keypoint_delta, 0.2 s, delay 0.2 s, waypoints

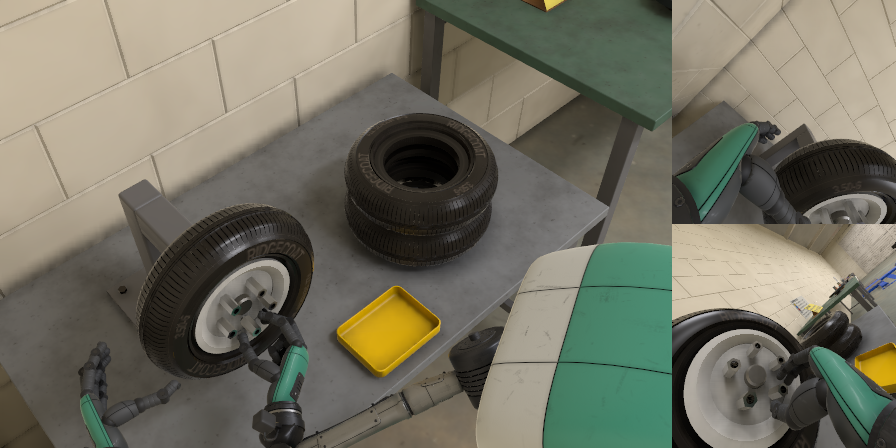R -166 982 669, -66 0 75, 73 -23 64, 30, tips 15 24 124, 24 69 125, 6 69 125, -10 41 65, -21 39 59. L -329 933 576, 48 1 88, 88 -1 -48, 96, tips 15 21 118, 21 -115 119, 4 -115 120, -13 -116 117, -28 -113 96. Base. Camera 1208, -3 74 67, 100 4 0

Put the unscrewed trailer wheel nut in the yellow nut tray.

R499499499508452507495550495t500499500i500500500m500500500r500500499l500500499 L499499500501503500502502501t500499500i500500500m500501500r500500500l500501500 B500500500
